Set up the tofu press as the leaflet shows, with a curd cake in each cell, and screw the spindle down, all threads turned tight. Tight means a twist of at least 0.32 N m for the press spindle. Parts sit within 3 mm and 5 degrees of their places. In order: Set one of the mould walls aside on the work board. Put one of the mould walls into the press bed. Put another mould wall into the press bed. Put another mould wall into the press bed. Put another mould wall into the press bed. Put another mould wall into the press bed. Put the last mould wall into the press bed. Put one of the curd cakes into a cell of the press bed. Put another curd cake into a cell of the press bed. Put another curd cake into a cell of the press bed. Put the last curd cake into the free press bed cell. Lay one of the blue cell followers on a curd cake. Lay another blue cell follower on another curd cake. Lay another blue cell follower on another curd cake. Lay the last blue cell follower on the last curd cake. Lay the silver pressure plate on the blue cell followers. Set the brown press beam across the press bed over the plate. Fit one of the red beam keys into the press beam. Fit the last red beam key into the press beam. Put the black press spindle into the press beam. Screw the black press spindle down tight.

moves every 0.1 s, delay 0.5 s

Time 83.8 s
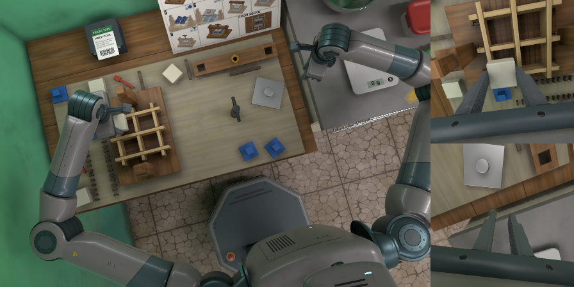C585 R574772334500600500526500597024e653721308 L418771291499600501524501403055e397716208

hold
L501499500
L501500500
L502502500
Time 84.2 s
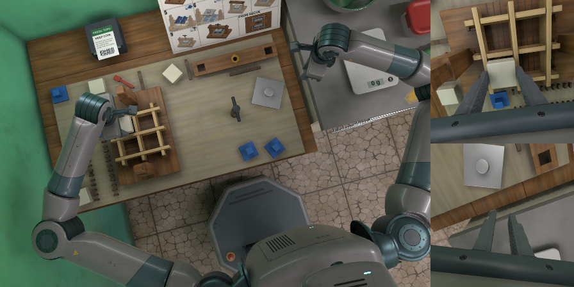C585 R573772334501600500526500597024e653721308 L420775290500600500525500403055e397718208

L501503500e501499503
L501504500
L501505500
L501506499
L501506499
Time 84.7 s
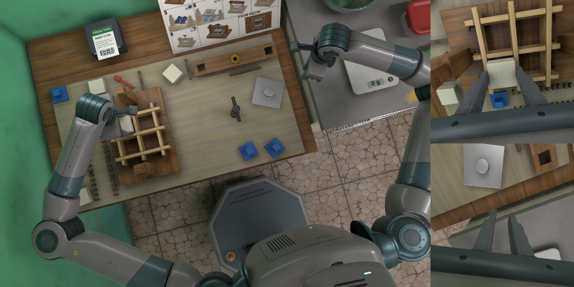C585 R574772334500600500526500597024e653721308 L420775290500600500526500403055e398718208

L501505499
L501505499
L501505499
L501505499
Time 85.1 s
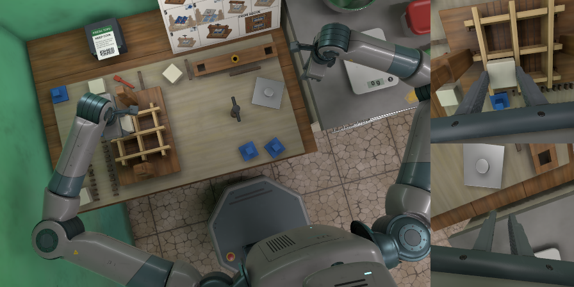C585 R574771334500600500526500597024e653720308 L420777290500600500526500403055e398718208

L501505499
L501505499
L501504499
hold
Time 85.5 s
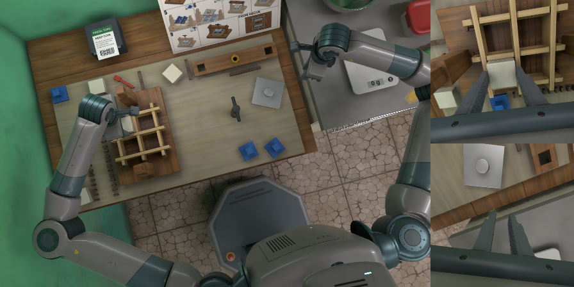C585 R574772334500600500526500597024e653721308 L420779290500600500526500403055e398719208

hold
hold
hold
hold
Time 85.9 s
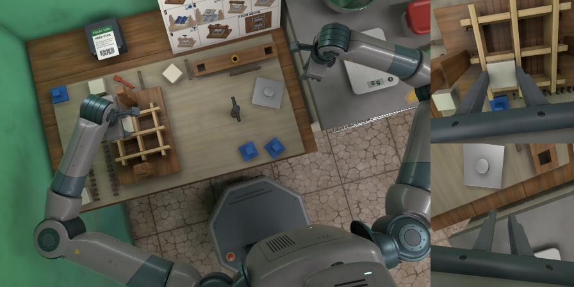C585 R574772334500600500526500597024e653721308 L420781290500600500526500403055e398720208

L500499499
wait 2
L500499499500500500514
L500499499500500500512
hold
L501499499
L503493499
L506483501500499500500
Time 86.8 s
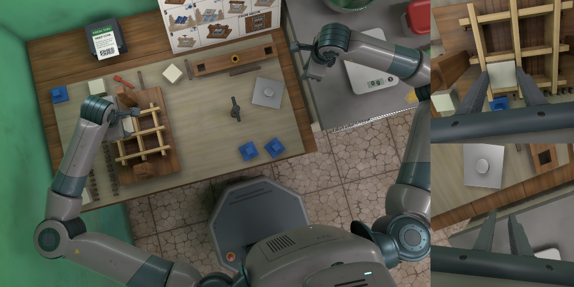C585 R574772334500600500526500597024e653721308 L420782290500600500526500403055e398720208

L518477506500497500500
L536481513500492500500
L553491519500488500503
L562499524500486500500e520503544
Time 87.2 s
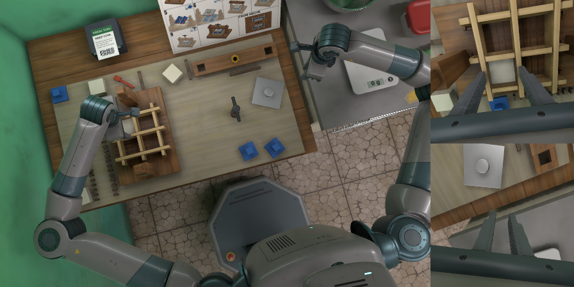C585 R574772334500600500526500597024e653721308 L420782290500600500526500403067e398720208

L562504529500485500500e524504548
L559506534500484500500
L551508543500483500504
L542507552500483500500
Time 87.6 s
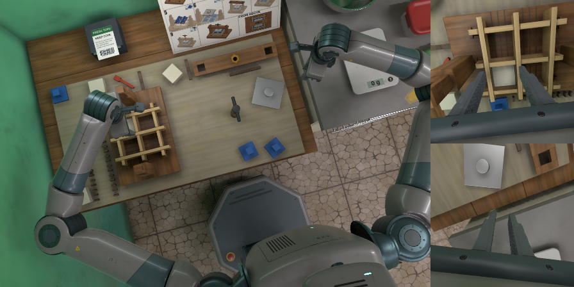C585 R573771334501600500526500597024e653721308 L427777293500600500530500405067e399719211

L531507560501484500500
L520507564501484500500
L512507565501485500500
L507507563501486500500
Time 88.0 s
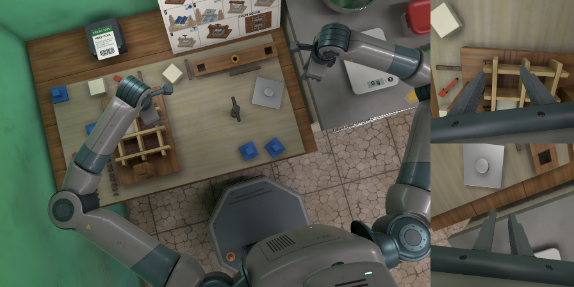C585 R574772334501600500526500597024e653720308 L447778303500600500547500412074e406720226

L505510552501489500505
L503514535502492500500
L500514519502496501497
hold
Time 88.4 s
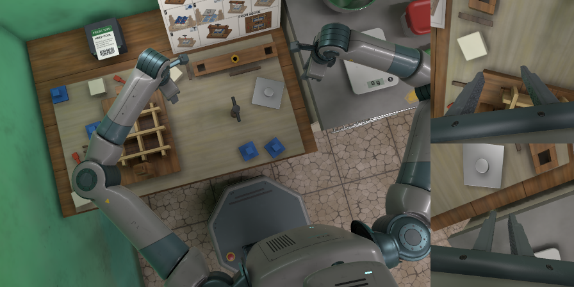C585 R574772334500600500526500597024e653720308 L457780320500600499561500421074e419722244

hold
hold
hold
L500500499500500500500
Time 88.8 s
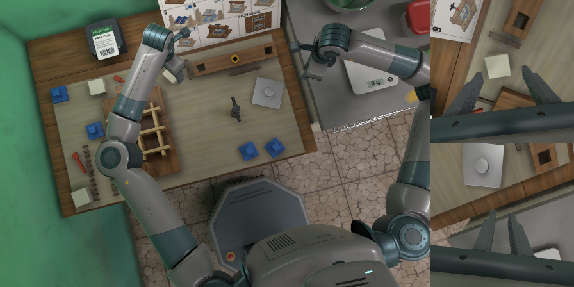C585 R574772334500600500526500597024e653720308 L459785340501600499572499431078e434722258

hold
L500499498
hold
hold
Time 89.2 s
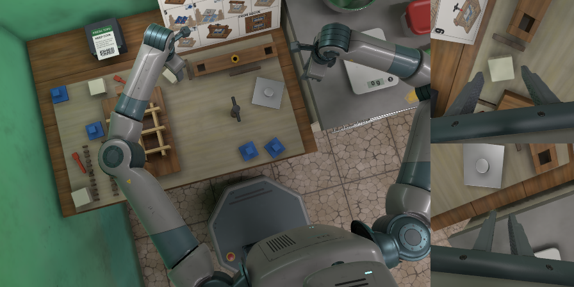C585 R574772334500600500526500597024e653720308 L459786341500600500573500431076e435723258

hold
hold
hold
L499499499
hold
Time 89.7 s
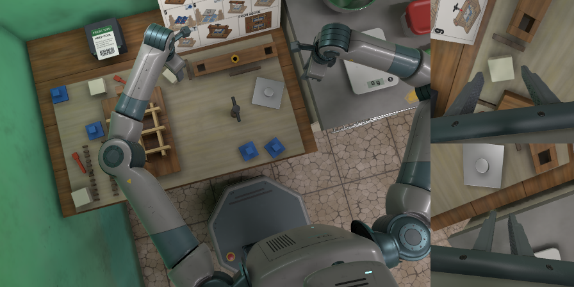C585 R574772334500600500526500597024e653720308 L459786341500600500573500431076e435723258

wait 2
L500510499500499500500e504503502
L500520500e506508503
L499526500e506511502
L500522500
L499513499
hold
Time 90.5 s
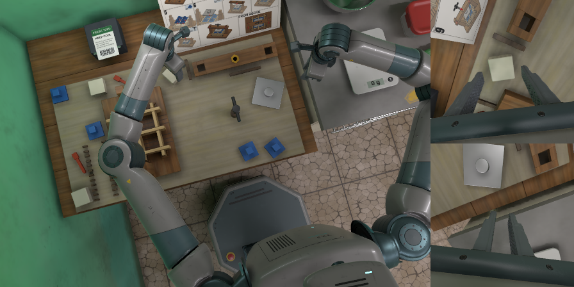C585 R574772334500600500526500597024e653720308 L459786341500600500573500431076e435723258

hold
L500499498500500500476
hold
hold
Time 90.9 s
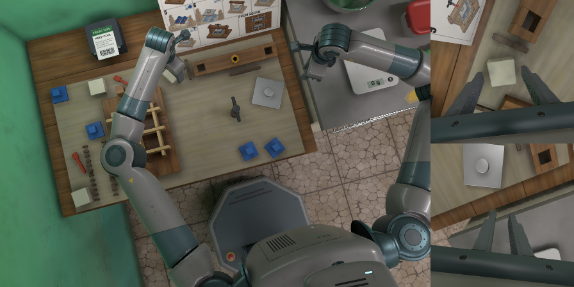C585 R574772334500600500526500597024e653721308 L459794341500600500573500432076e436726259

hold
hold
L500499499500500500496
hold
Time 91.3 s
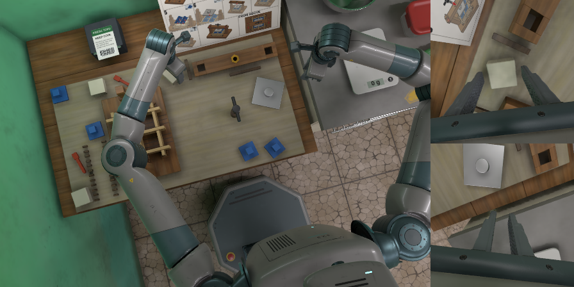C585 R574772334500600500526500597024e653720308 L459795341500600500573500432074e436727258

hold
L499487498
L498474495500501500500
L494457487501504500500
L490449476500508500500
L484451461500513499500
L478460449499517499500
L473472440499520499500e454489454
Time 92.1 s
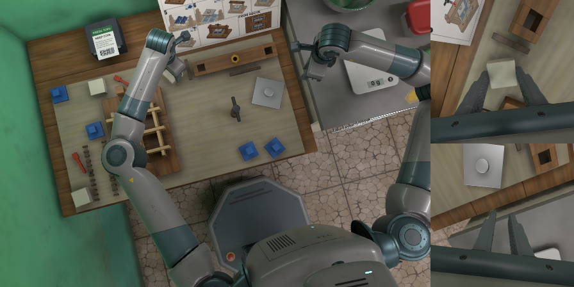C585 R574772334500600500526500597024e653720308 L458794341500600500573500432055e436727259

L471480436499522499500
L471484434499522500500
L471486434499522500500
L473492438499521500500
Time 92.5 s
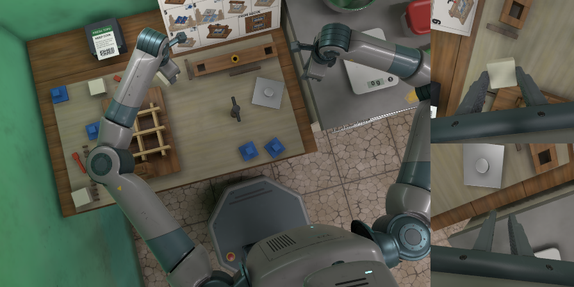C585 R574772334500600500526500597024e653720308 L455778333500600501566501425055e429720254

L476499443499520499500
L483510459499514499500
L490516476499508500500
L497514490499503500500
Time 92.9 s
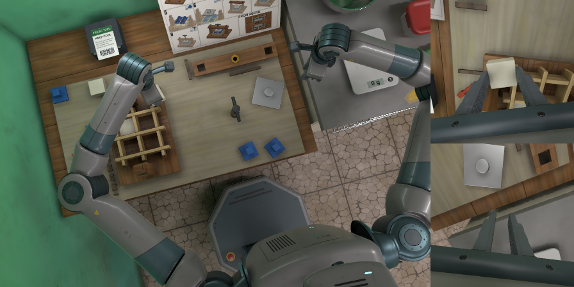C585 R574772334500600500526500597024e653720308 L445772313500600501546501411055e413717237

L500508497
hold
hold
hold
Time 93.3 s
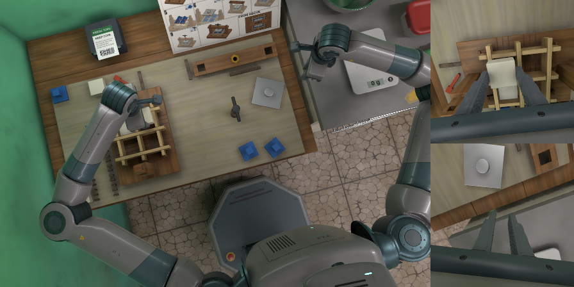C585 R574771334500600500526500597024e653720308 L437772295500600501527501404055e402717220

hold
hold
L500500499500501500500
L500501499
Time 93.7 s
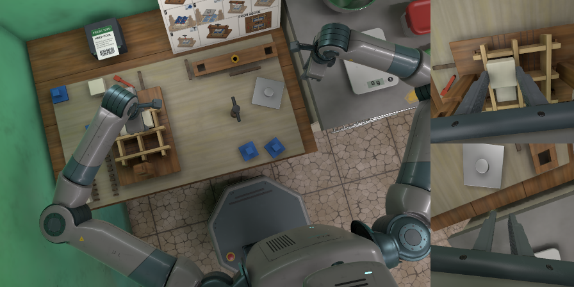C585 R574772334500600500526500597024e653720308 L437775294500600500525500403055e401719218

L500503499
L501504499
L501505499
L501505499
L501505499
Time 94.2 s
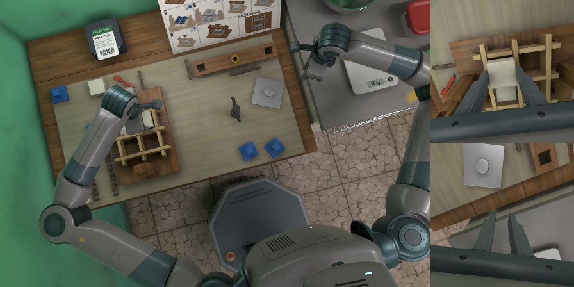C585 R574772334500600500526500597024e653720308 L437775294500600500525500403055e401719217

L501506499
L501506499
L500506499
L500505499
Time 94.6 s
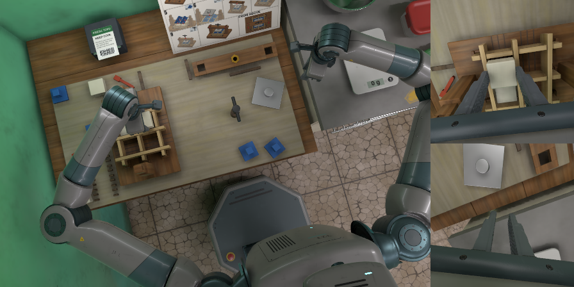C585 R574772334500600500526500597024e653720308 L437777294500600500525500403055e401720217

L500505499
L501505499
L501504499
hold
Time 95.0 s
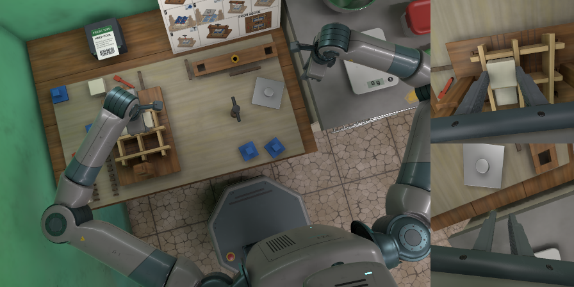C585 R574772334500600500526500597024e653720308 L437779294500600500525500403055e401721217

hold
hold
hold
hold
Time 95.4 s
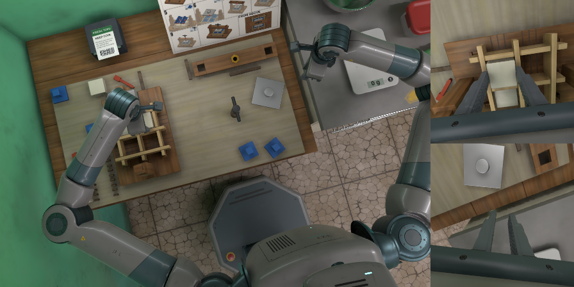C585 R574772334500600500526500597024e653720308 L437782294500600500525500403055e401722217

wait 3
L501499499500500500514
L501499499500500500512
hold
hold
L497495499
L489488497
L474485494e494490489
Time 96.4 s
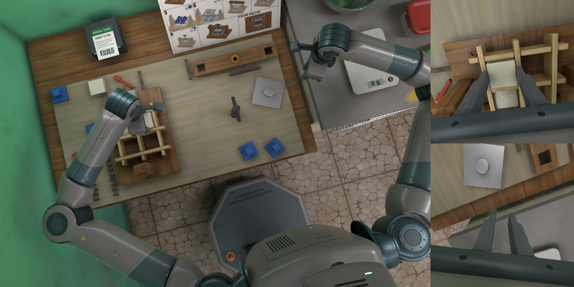C585 R574772334500600500526500597024e653720308 L437782294500600500525500403059e401722217

L456489491e491490481
L441495489500500500503
L432498488
L429499496501499501504
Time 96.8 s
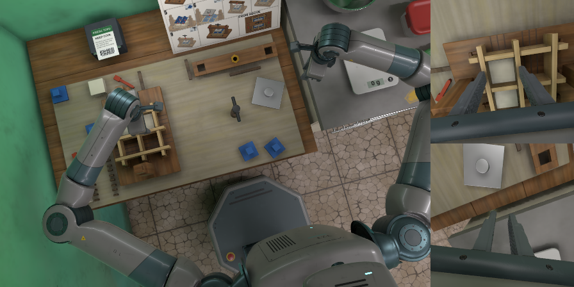C585 R574772334500600500526500597024e653720308 L436782294500600500524500403067e402722217

L431499508
L440500526
L453499544500500501500
L467499558500500501503e528495563
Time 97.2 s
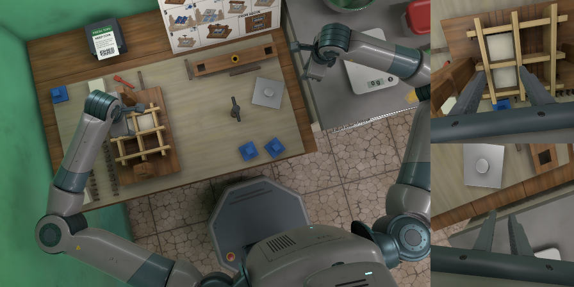C585 R574771334500600500526500597024e653720308 L422779292501600500524500403070e399719211

L479498566e538493574
L488500564e544493575
L493504556e546493568
L495509547e549496563
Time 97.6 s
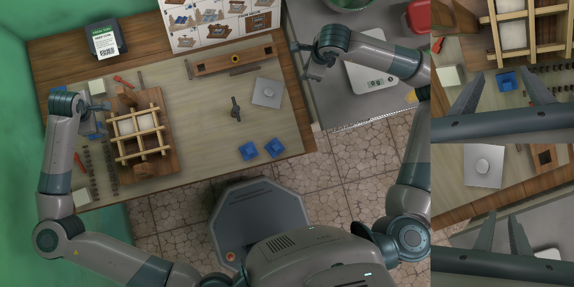C585 R573771334501600500526500597024e653720308 L399779295501600500525500403072e398719209

L497513535
L499517523501500502504
L500517511
L501511504501500502497
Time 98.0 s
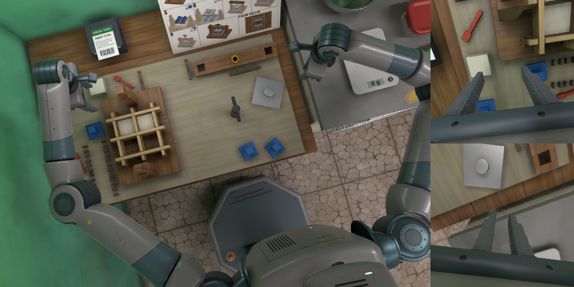C585 R573772334501600500526500597024e653720308 L392779314502600500525499403075e408717230

hold
hold
hold
hold
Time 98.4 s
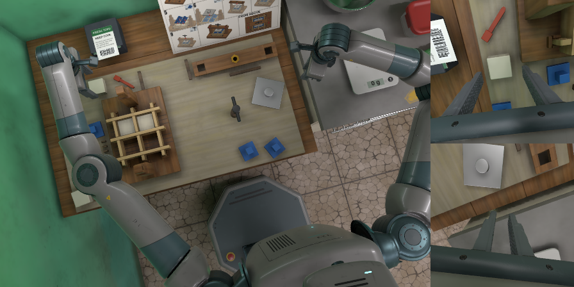C585 R574772334500600500526500597024e653720308 L390784328501600500525499403079e422716248

hold
hold
L501499498
L501501498
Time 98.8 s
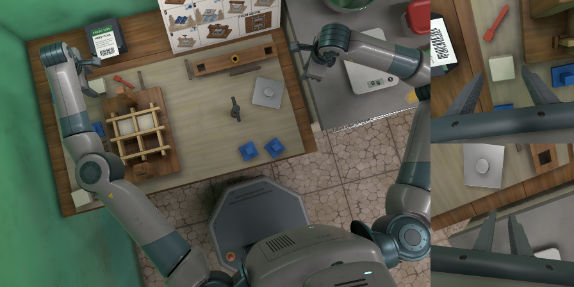C585 R574771334500600500526500597024e653720308 L390786328500600500525500403076e423717249

L501510498500500499500
L502519498
L502524498
L502521498
L502514497
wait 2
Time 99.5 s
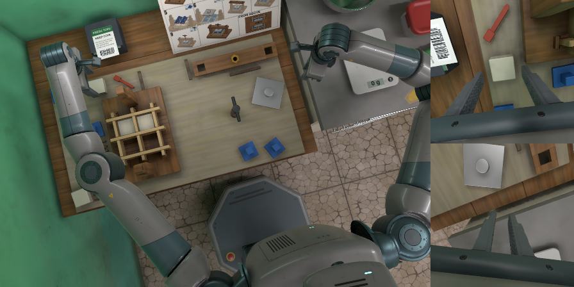C585 R574772334500600500526500597024e653720308 L390787329500600500525501403076e424718249

L501499497500500500475
hold
hold
hold
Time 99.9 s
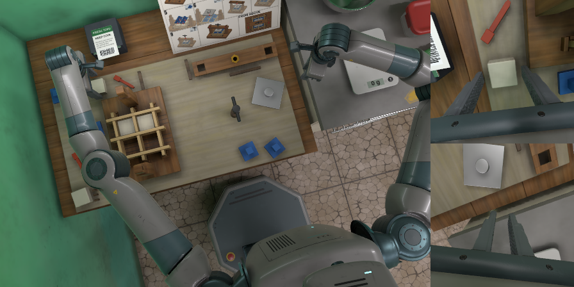C585 R574772334500600500526500597024e653720308 L390795329501600500525500403076e426721251

hold
hold
hold
hold
